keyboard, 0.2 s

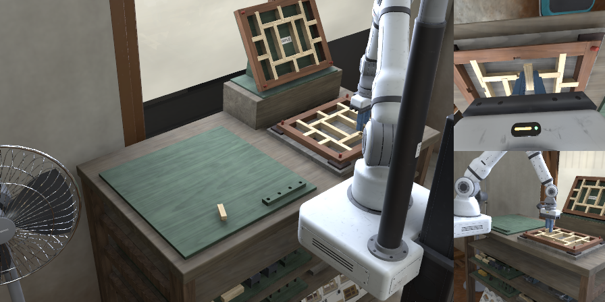R 472 902 1560, 0 100 0, -77 0 -64, 15. Camera 996, 1 54 84, 100 -1 0

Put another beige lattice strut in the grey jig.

> d15 f13 w10 x15
